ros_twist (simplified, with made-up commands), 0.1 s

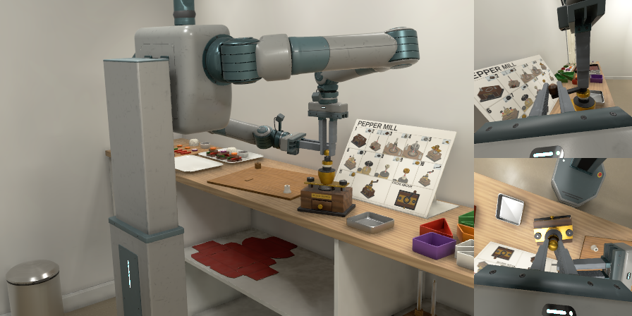R 516 -126 205, 0 0 -100, -16 99 0, 24. L 581 -80 202, 41 -91 -9, -91 -41 0, 22. Base. Camera -842 -1400 607, 59 78 -22, 79 -61 -3

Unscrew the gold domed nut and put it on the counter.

right_twist: {linear: {x: 0.001, y: 0.000, z: 0.005}, angular: {x: 0.02, y: 0.00, z: 2.04}}
right_gripper: {position: 0.009}
left_twist: {linear: {x: 0.000, y: 0.000, z: 0.000}, angular: {x: 0.00, y: 0.00, z: 0.00}}
left_gripper: {position: 0.009}
cmd_vel: {linear: {x: 0.000, y: 0.000}, angular: {z: 0.00}}
